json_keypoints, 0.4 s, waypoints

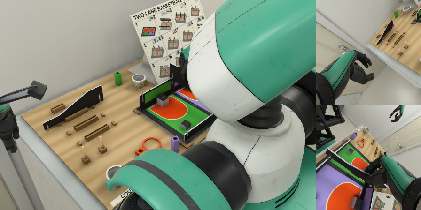R 450 -334 127, 17 6 -98, -2 100 6, 1, tips 14 38 124, 22 54 125, 4 54 126, -10 40 66, -22 39 60. L 445 280 243, 0 0 -100, -94 34 -1, 24, tips 15 -27 124, 24 -67 125, 6 -66 125, -10 -40 66, -22 -40 59. Base. Camera -110 368 707, 57 -54 -62, -69 -72 0
{"right": {"points": [429.2, -341.4, 244.6, 450.0, -344.4, 126.0, 449.7, -323.5, 127.2], "thumb": [14.4, 38.0, 124.1], "index": [22.0, 53.8, 125.3], "middle": [3.7, 54.1, 125.6], "ring": [-10.1, 40.0, 65.6], "little": [-21.7, 39.4, 59.9]}, "left": {"points": [444.0, 279.7, 362.9, 423.6, 287.0, 242.8, 465.4, 272.0, 243.0], "thumb": [15.5, -27.0, 124.3], "index": [23.8, -66.5, 125.5], "middle": [6.4, -66.4, 125.5], "ring": [-9.7, -40.5, 66.2], "little": [-21.6, -39.5, 59.3]}, "base": [0.0, 0.0, 0.000]}

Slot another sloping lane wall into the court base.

{"right": {"points": [429.4, -341.3, 228.5, 450.4, -343.8, 109.9, 450.1, -323.9, 111.1], "thumb": [16.0, 45.6, 121.6], "index": [21.3, 48.9, 123.5], "middle": [3.9, 51.5, 124.8], "ring": [-10.2, 40.1, 65.4], "little": [-21.5, 39.4, 60.1]}, "left": {"points": [443.9, 279.7, 362.9, 423.6, 287.0, 242.8, 465.4, 271.9, 243.0], "thumb": [15.3, -26.7, 124.2], "index": [23.8, -66.4, 125.4], "middle": [6.5, -65.9, 125.5], "ring": [-9.7, -40.5, 66.3], "little": [-20.7, -39.5, 58.9]}, "base": [0.0, 0.1, 0.000]}
